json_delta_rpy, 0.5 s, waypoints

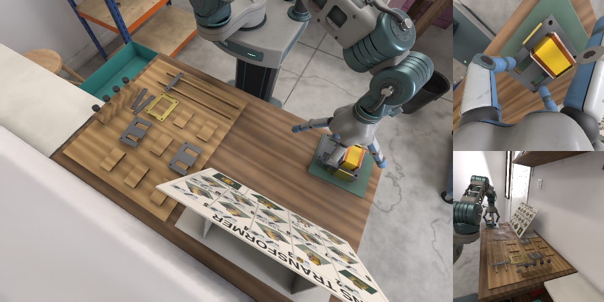R 371 459 72, 1 1 -100, 100 4 1, 72, tips 0 -46 157, 127 0 136, 0 45 158, -112 0 148. Base. Camera 758 335 617, -37 -21 -91, -51 86 1

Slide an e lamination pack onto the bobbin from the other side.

{"arm": {"position": {"x": 0.0, "y": 0.5, "z": 0.3}, "rotation": {"roll": 0.1, "pitch": 0.0, "yaw": 0.0}, "grip": 0.35, "thumb": {"thumb_x": 0.0, "thumb_y": 32.2, "thumb_z": -11.1}, "index": {"index_x": 0.1, "index_y": 0.0, "index_z": -0.4}, "middle": {"middle_x": 0.0, "middle_y": -49.8, "middle_z": -25.9}, "ring": {"ring_x": 0.3, "ring_y": 0.0, "ring_z": 0.2}}, "base": {"forward": 0.1, "left": 0.0, "turn_left": 0.1}}
